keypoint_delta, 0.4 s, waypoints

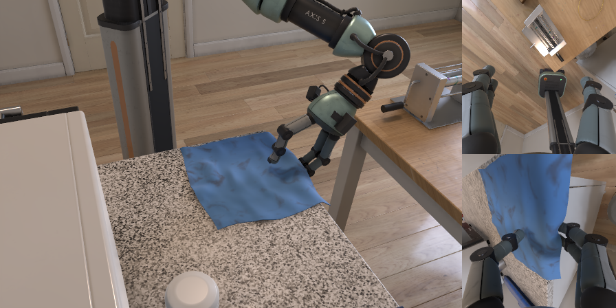R 110 468 562, -61 76 -23, 71 65 27, 45, tips 0 -31 145, 12 30 147, -12 31 147. L 542 184 1030, 0 100 0, -41 0 -91, 126, tips 0 75 145, 12 -74 147, -12 -74 147. Camera 474, 1 63 78, 100 -2 0

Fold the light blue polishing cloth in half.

R506484503515514506485487495t500508498i500493499m500493499 L500500500500500500500500500
